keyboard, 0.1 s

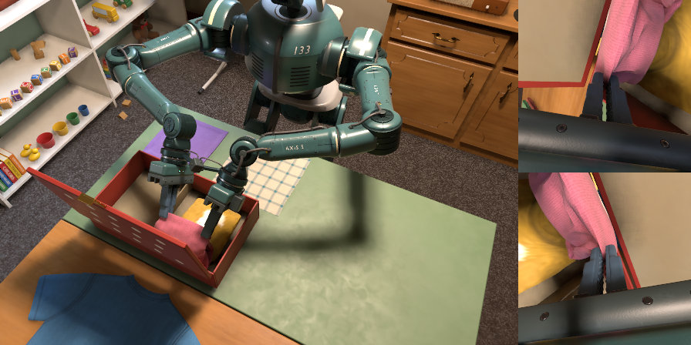R -233 808 503, -19 68 -70, -47 -69 -55, 5. L -129 809 450, -43 69 -58, 22 71 67, 6. Base. Camera 946, -1 79 61, 100 1 0

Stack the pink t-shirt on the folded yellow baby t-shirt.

R> d2 f1 w4 i1 x1 L> d2 f1 w4 i1 l1 x1
